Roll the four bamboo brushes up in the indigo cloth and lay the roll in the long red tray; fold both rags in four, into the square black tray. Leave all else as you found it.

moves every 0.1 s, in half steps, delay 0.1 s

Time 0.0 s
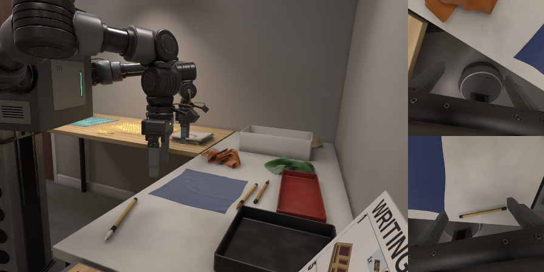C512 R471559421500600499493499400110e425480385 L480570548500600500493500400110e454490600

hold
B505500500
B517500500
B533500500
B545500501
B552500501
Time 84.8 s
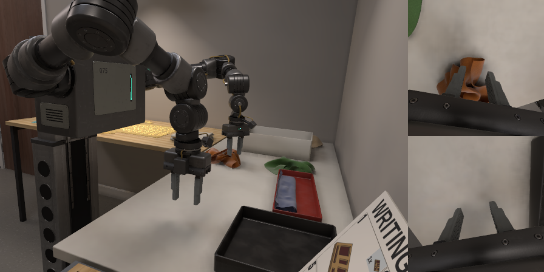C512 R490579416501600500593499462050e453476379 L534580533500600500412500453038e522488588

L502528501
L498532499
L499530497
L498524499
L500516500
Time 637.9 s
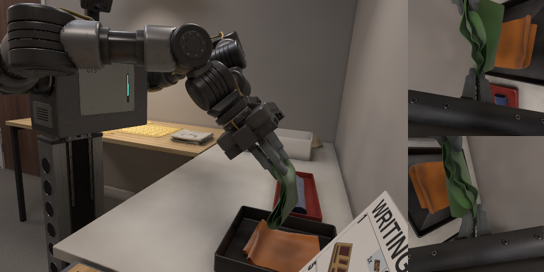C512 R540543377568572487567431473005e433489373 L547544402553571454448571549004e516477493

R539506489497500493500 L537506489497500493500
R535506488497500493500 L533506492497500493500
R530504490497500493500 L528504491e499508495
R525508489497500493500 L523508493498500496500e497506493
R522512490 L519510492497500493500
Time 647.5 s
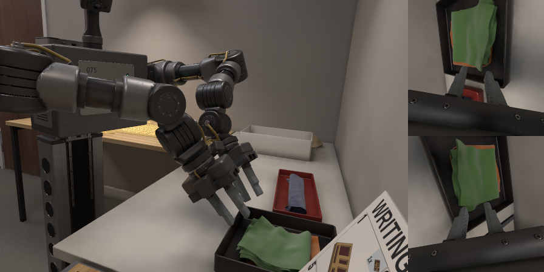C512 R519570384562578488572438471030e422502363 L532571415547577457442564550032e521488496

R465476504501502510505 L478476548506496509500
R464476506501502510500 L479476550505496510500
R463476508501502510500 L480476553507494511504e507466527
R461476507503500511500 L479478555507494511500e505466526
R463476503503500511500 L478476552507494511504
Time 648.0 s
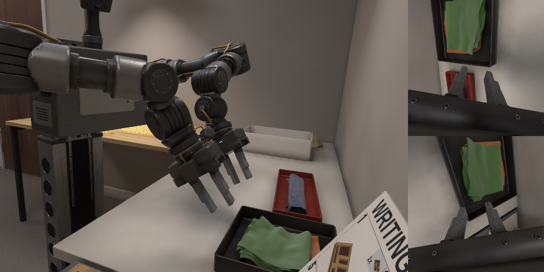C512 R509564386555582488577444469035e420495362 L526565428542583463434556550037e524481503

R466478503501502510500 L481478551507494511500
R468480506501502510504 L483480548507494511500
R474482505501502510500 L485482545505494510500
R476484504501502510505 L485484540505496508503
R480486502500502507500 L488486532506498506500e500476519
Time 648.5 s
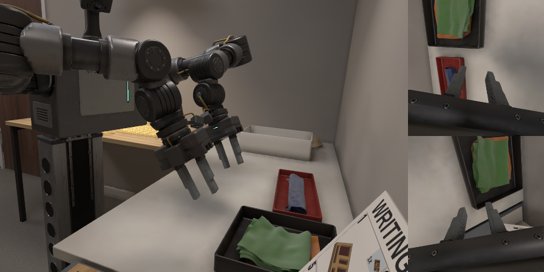C512 R501559387548587488581451467040e418489362 L521559441536588469427547549040e526475511

R485488502500500504500 L493488524504498505500e494472510
R491494499 L497494512
R496498500 L498498503
hold
hold
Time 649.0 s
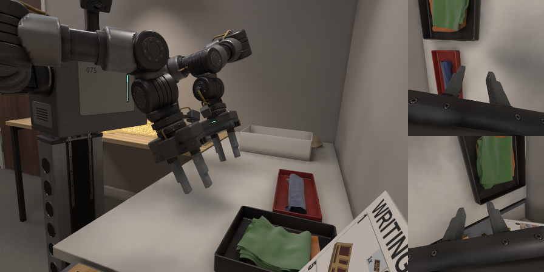C512 R498557387545588488582453467040e417487361 L520557445534589471425544549040e525471513

R492496505502502504508 L496494507501498503507
R485490510503502507515 L492490514502498504515
R480486514503502507500e499470506 L489484522503498507500
R479484515503502507508e498456511 L487482525505496508507
R475482518504504509500e500458512 L485480528505496508500e492468516
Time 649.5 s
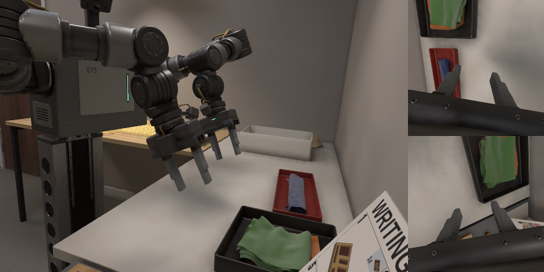C512 R494555389541591489583458464062e417482363 L518555448531591474422540549062e525469515

R473480518504504512507e500460512 L484482530505496508508e487458518
R473478518504504512500e498454515 L481480531506496509500e490462520
R471478517504504509508e495452516 L480478533506496509507
R471478517504504509500e494458513 L480478533505494510500
R470480519504504512507e496464514 L480480533505494510508
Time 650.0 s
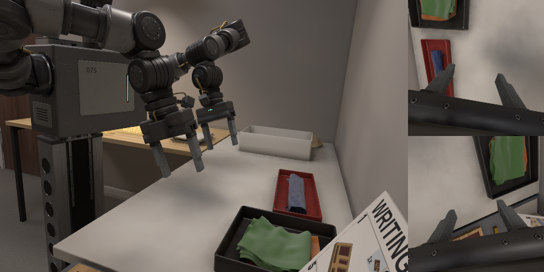C512 R488550393533594491585466460077e416471366 L513550456525594478418533548077e523460521

R473480518504504512500e498466515 L481480531506496509500
R474482517504504509508e496468514 L482480529505496508507
R477482514504502509500e496472511 L485482526505496508500
R478486513504502509507 L486486524506498506508
R484490511503502507500 L489488519504498505500
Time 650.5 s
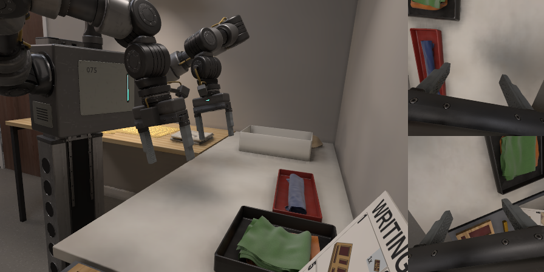C512 R480545398523597494587476456100e415463369 L508544464519597484414524545100e522457526

R488492509501502505500e498482508 L490492513502498504500
Re498484508 L493496508
L498498503
hold
hold
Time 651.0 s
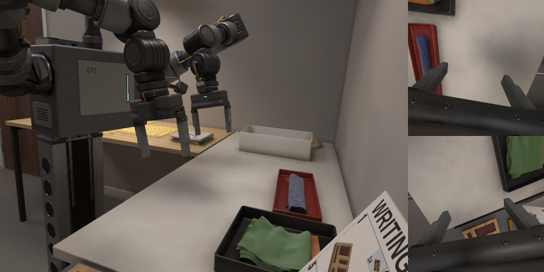C512 R479544399521598494587479455100e415461371 L507543466517597485413522545100e522456527

hold
hold
hold
hold
hold
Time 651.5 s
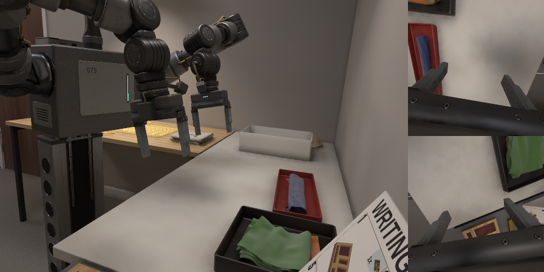C512 R479544399521598494587479455100e415461371 L507543466517597485413522545100e522456527

hold
hold
hold
hold
hold
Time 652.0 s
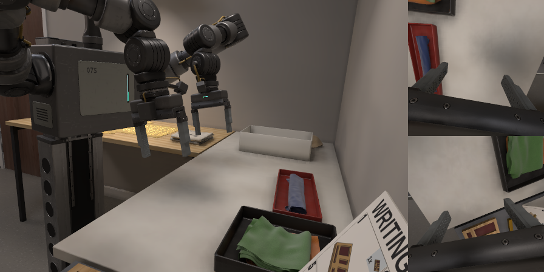C512 R479544399521598494587479455100e415461371 L507543466517597485413522545100e522456527

done
